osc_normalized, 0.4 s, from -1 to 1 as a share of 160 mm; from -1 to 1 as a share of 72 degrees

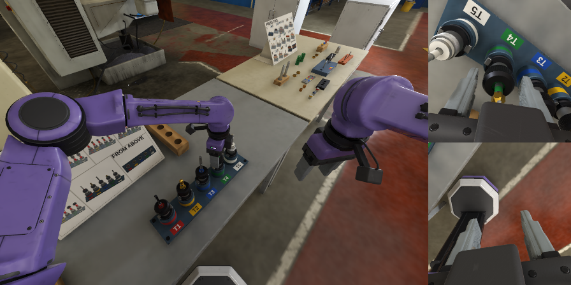R 356 -248 1103, 1 0 -100, 19 -98 0, 59. L 498 -14 974, 0 0 -100, -95 31 0, 60. Base. Head 0 49. Camera 128 0 1473, 66 0 -75, 0 -100 0

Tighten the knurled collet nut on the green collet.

[0.000, 0.000, 0.000, 0.000, 0.000, 0.000, -0.26, 0.006, 0.003, -0.001, 0.000, 0.000, 0.000, -0.12, 0.000, 0.000, 0.000, 0.000, 0.000]
